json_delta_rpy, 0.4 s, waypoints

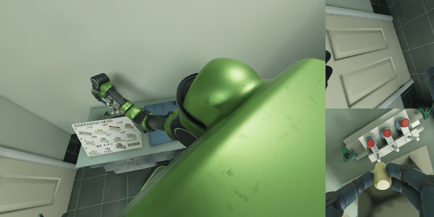R 707 -198 271, -6 -4 -100, -88 -47 7, 15, tips 0 -15 145, 12 16 146, -12 18 147. L 427 422 110, 68 18 -71, -68 -18 -71, 126, tips 0 75 145, 12 -74 147, -12 -74 147. Base. Head -52 55. Camera 78 -57 919, 35 -45 -82, -79 -61 0

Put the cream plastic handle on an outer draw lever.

{"right": {"position": {"x": 1.2, "y": -1.6, "z": -18.0}, "rotation": {"roll": 2.6, "pitch": 1.4, "yaw": 0.3}, "grip": 0.01, "thumb": {"thumb_x": 0.0, "thumb_y": 4.0, "thumb_z": -1.2}, "index": {"index_x": 0.0, "index_y": -2.6, "index_z": -0.7}, "middle": {"middle_x": 0.0, "middle_y": -4.6, "middle_z": -1.9}}, "left": {"position": {"x": -0.1, "y": -1.0, "z": 0.6}}, "base": {"forward": 0.4, "left": 0.4, "turn_left": 0.0}, "head": {"pan": 0.9, "tilt": 0.2}}
